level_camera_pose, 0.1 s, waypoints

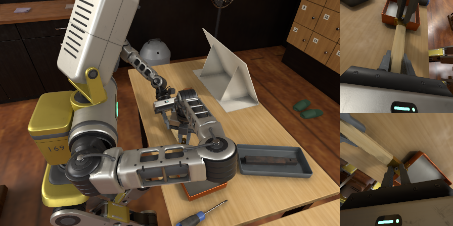R 61 668 583, 0 100 0, 97 0 -26, 18. L 17 699 696, 30 57 -76, -93 0 -37, 29. Base. Camera 732, 0 67 74, 100 -1 0
R515667396500600500597500474018 L504675424530557424407500463029 B500500500

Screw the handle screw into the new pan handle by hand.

R515667396500600500600500501018 L504675424530557424407500463000 B501500500
